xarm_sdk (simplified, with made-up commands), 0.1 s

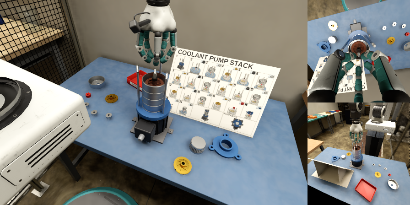R 460 -88 336, 0 0 -100, 86 51 0, 30, tips 0 -23 147, 21 -7 146, 13 18 146, -14 18 146, -21 -7 146. Base. Camera 34 -304 584, 66 33 -68, 48 -88 3
arm.set_servo_cartesian([460.0, -88.2, 335.6, 179.9, 0.1, 120.7])
arm.set_gripper_position(159)
arm.move_thumb(0.0, -23.0, 146.7)
arm.move_index(21.2, -7.0, 146.5)
arm.move_middle(13.4, 18.4, 146.3)
arm.move_ring(-13.7, 18.0, 146.3)
arm.move_little(-21.2, -7.3, 146.4)
base.move(0.0, 0.0, 0.0)

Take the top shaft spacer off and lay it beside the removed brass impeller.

arm.set_servo_cartesian([460.8, -87.6, 313.9, 179.9, 0.1, 120.7])
arm.set_gripper_position(160)
arm.move_thumb(0.0, -23.2, 146.9)
arm.move_index(21.5, -7.2, 146.6)
arm.move_middle(13.7, 18.6, 146.5)
arm.move_ring(-14.0, 18.2, 146.4)
arm.move_little(-21.5, -7.4, 146.5)
base.move(-0.1, -0.2, 0.0)
